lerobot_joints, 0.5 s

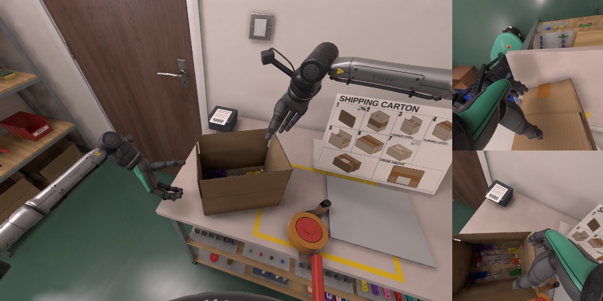R joints 96 47 -98 98 -98 70 -98, 510 -132 1080, -26 36 -89, 86 -33 -39, 89, tips 15 -5 124, 22 99 126, 4 98 126, -13 100 121, -27 96 107. L joints 26 42 -31 86 -89 86 -51, 445 148 939, 13 -96 -23, 43 -16 89, 89, tips 15 6 125, 21 -99 125, 4 -99 125, -12 -99 122, -28 -99 105. Torso joints 376. Base. Head 0 45. Camera 90 0 1435, 69 0 -72, 0 -100 0
{"right_j1.pos": 96.5, "right_j2.pos": 47.2, "right_j3.pos": -98.0, "right_j4.pos": 98.5, "right_j5.pos": -98.3, "right_j6.pos": 70.2, "right_j7.pos": -98.3, "right_grip.pos": 93, "right_thumb_x.pos": 14.7, "right_thumb_y.pos": -5.4, "right_thumb_z.pos": 124.5, "right_index_x.pos": 21.5, "right_index_y.pos": 99.0, "right_index_z.pos": 125.8, "right_middle_x.pos": 3.8, "right_middle_y.pos": 98.3, "right_middle_z.pos": 125.7, "right_ring_x.pos": -12.8, "right_ring_y.pos": 99.8, "right_ring_z.pos": 121.1, "right_little_x.pos": -26.6, "right_little_y.pos": 95.8, "right_little_z.pos": 106.5, "left_j1.pos": 26.0, "left_j2.pos": 41.7, "left_j3.pos": -30.7, "left_j4.pos": 85.6, "left_j5.pos": -89.3, "left_j6.pos": 85.7, "left_j7.pos": -51.0, "left_grip.pos": 93, "left_thumb_x.pos": 14.8, "left_thumb_y.pos": 5.7, "left_thumb_z.pos": 124.6, "left_index_x.pos": 20.9, "left_index_y.pos": -98.9, "left_index_z.pos": 125.4, "left_middle_x.pos": 4.0, "left_middle_y.pos": -98.6, "left_middle_z.pos": 125.0, "left_ring_x.pos": -12.3, "left_ring_y.pos": -99.3, "left_ring_z.pos": 121.9, "left_little_x.pos": -27.6, "left_little_y.pos": -99.1, "left_little_z.pos": 105.1, "t1.pos": 376.1, "forward.pos": 0.0, "left.pos": 0.0, "turn_left.pos": 0.0, "pan.pos": 0.0, "tilt.pos": 45.0}

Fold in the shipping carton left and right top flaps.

{"right_j1.pos": 97.6, "right_j2.pos": 51.6, "right_j3.pos": -100.5, "right_j4.pos": 94.4, "right_j5.pos": -94.7, "right_j6.pos": 70.8, "right_j7.pos": -87.6, "right_grip.pos": 93, "right_thumb_x.pos": 14.8, "right_thumb_y.pos": -5.2, "right_thumb_z.pos": 124.5, "right_index_x.pos": 21.4, "right_index_y.pos": 98.9, "right_index_z.pos": 125.8, "right_middle_x.pos": 3.9, "right_middle_y.pos": 98.5, "right_middle_z.pos": 125.7, "right_ring_x.pos": -12.7, "right_ring_y.pos": 99.1, "right_ring_z.pos": 121.5, "right_little_x.pos": -27.4, "right_little_y.pos": 99.1, "right_little_z.pos": 104.7, "left_j1.pos": 28.8, "left_j2.pos": 44.4, "left_j3.pos": -33.8, "left_j4.pos": 92.4, "left_j5.pos": -97.3, "left_j6.pos": 85.5, "left_j7.pos": -46.8, "left_grip.pos": 93, "left_thumb_x.pos": 14.9, "left_thumb_y.pos": 5.6, "left_thumb_z.pos": 124.6, "left_index_x.pos": 20.9, "left_index_y.pos": -98.9, "left_index_z.pos": 125.4, "left_middle_x.pos": 4.1, "left_middle_y.pos": -98.8, "left_middle_z.pos": 125.0, "left_ring_x.pos": -12.2, "left_ring_y.pos": -98.8, "left_ring_z.pos": 121.8, "left_little_x.pos": -27.5, "left_little_y.pos": -99.0, "left_little_z.pos": 105.4, "t1.pos": 371.7, "forward.pos": 0.0, "left.pos": 0.0, "turn_left.pos": 0.0, "pan.pos": 0.0, "tilt.pos": 45.0}
